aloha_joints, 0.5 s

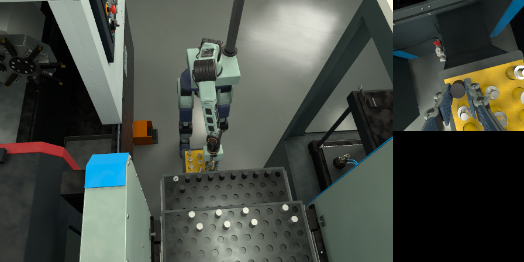R joints 18 50 15 113 -77 10 68, 534 -48 62, 26 -2 -97, -5 -100 0, 24. Torso joints 458. Base. Camera 1144 -276 1723, -46 10 -88, 13 99 4
[0.319, 0.876, 0.259, 1.978, -1.345, 0.172, 1.192, 0.17, 0.458, 0.000, 0.000, 0.000]

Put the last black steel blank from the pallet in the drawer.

[0.362, 0.856, 0.309, 1.986, -1.301, 0.205, 1.132, 0.10, 0.458, 0.000, 0.000, 0.000]
